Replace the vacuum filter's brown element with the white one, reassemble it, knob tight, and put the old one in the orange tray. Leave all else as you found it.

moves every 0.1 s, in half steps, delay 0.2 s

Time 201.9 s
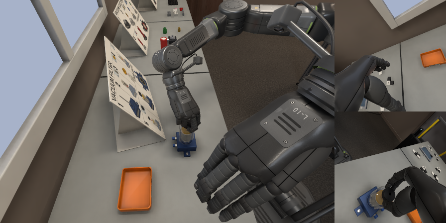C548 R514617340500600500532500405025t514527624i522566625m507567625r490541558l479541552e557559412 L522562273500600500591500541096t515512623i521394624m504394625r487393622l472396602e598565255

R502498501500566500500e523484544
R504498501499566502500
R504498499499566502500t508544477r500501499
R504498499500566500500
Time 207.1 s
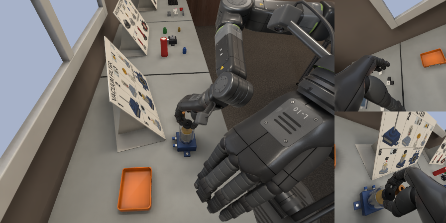C548 R513617339500600500424500565022t515528624i521567625m498564624r490543556l478542551e552552397 L522562273500600500591500541096t515512623i521394624m504394625r487393622l472396602e598564255

hold
R502496499t505545475i493474489m505478489
hold
Rt503526491i494488496m501487495
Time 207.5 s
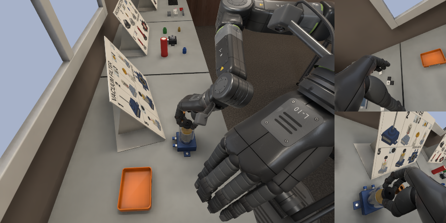C548 R514617339500600500425500566021t515528623i531563625m504566625r490543556l478542551e552552397 L523562273500600500591500541096t515512623i521394624m504394625r487393622l472396602e598564255

Rt502500500i502499500m503499500
Rt502499500i503500500m502501500
Rt502499500i502501500m501501500
Rt501499499i501501499m501501499
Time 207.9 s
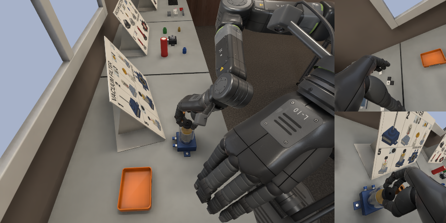C548 R513617339500600500424500566025t515526624i531565625m504568625r490543556l478542551e552552397 L522562273500600500591500541096t515512623i521394624m504394625r487393622l472396602e598564255

Rt501498500i501503500m501502500r500500501
Rt500492500i498509500m501508500r500499502l500499501
Rt500491500i497510500m502512500r500498506l500498505
Rt499494500i495507500r500499504l500499504
